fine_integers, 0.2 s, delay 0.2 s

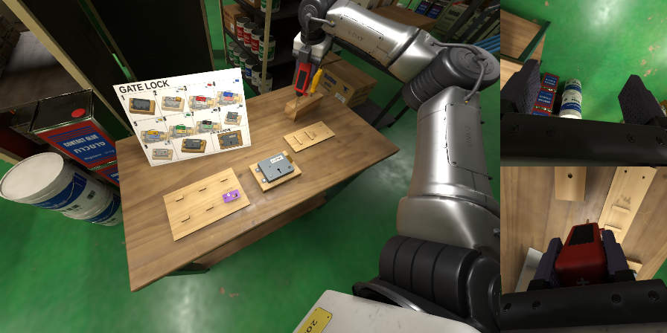R 541 -568 274, 6 -26 -96, -97 -23 0, 42. L 46 519 444, 0 0 -100, 0 100 0, 94. Base. Head -39 58. Camera 213 -44 581, 41 -34 -85, -64 -77 0
54090,-56752,27411,23174,-18326,3114,4186,4573,51912,44429,-2,-31410,-4,9400,0,0,0,-6893,10136

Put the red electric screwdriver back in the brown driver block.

58056,-64423,27415,20725,-20791,2904,2808,4589,51908,44422,-2,-31415,-6,9400,-2,5,2,-6887,10135
